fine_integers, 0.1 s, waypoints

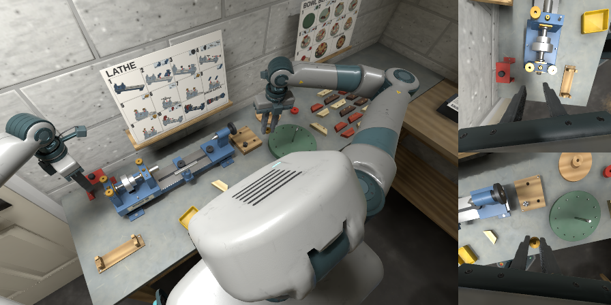R 455 -388 232, 0 0 -100, -37 -93 0, 23. L 602 254 240, 0 0 -100, -96 -26 0, 41. Base. Camera 49 83 926, 47 -34 -82, -57 -82 1
45452,-38801,23193,-30848,5926,59,2347,60171,25397,24043,-24981,19048,22,4055,0,0,0

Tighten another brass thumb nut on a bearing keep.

47458,-34113,24193,-30846,5928,59,35,61284,25603,24043,-26583,16735,-379,4055,-3,-1,6
